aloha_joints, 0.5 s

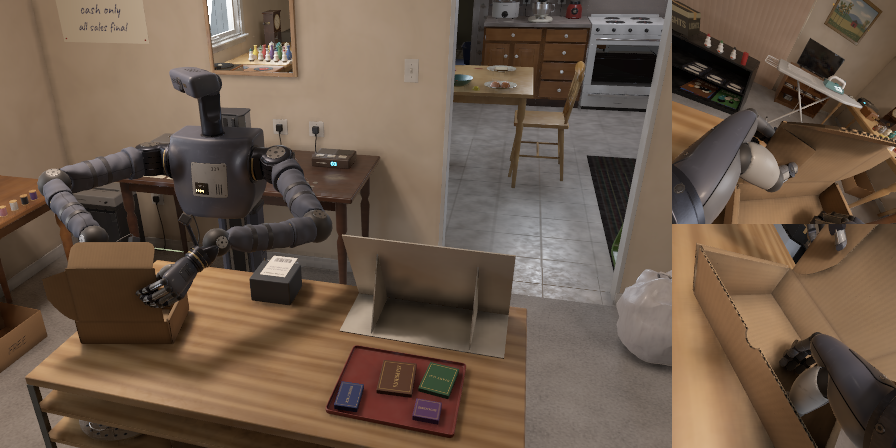R joints 93 36 -105 91 78 -39 23, 612 -83 16, 3 2 -100, 76 65 4, 30, tips 14 30 121, 20 75 125, 4 75 125, -12 78 122, -28 80 109. L joints 71 37 -67 88 51 -33 97, 709 62 163, 27 -86 -44, -96 -29 -1, 7, tips 15 -27 124, 20 -49 124, 5 -50 123, -13 -50 123, -29 -52 110. Torso joints 650. Base. Camera 1844 809 945, -88 -20 -43, -21 98 -3
[1.231, 0.654, -1.170, 1.528, 0.898, -0.574, 1.693, 0.08, 0.015, -0.027, 0.124, 0.020, -0.049, 0.124, 0.005, -0.050, 0.123, -0.013, -0.050, 0.123, -0.029, -0.052, 0.110, 1.617, 0.620, -1.835, 1.589, 1.353, -0.683, 0.395, 0.32, 0.014, 0.030, 0.121, 0.020, 0.075, 0.125, 0.004, 0.075, 0.125, -0.012, 0.078, 0.122, -0.028, 0.080, 0.109, 0.650, 0.000, 0.000, 0.000]

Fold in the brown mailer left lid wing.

[1.375, 0.824, -1.216, 1.663, 1.095, -0.836, 1.497, 0.48, 0.015, -0.010, 0.124, 0.021, -0.074, 0.124, 0.005, -0.074, 0.124, -0.013, -0.077, 0.122, -0.027, -0.079, 0.109, 1.590, 0.608, -1.853, 1.568, 1.355, -0.682, 0.384, 0.46, 0.015, 0.018, 0.124, 0.021, 0.076, 0.125, 0.004, 0.077, 0.125, -0.012, 0.078, 0.122, -0.027, 0.080, 0.109, 0.648, 0.000, 0.000, 0.001]
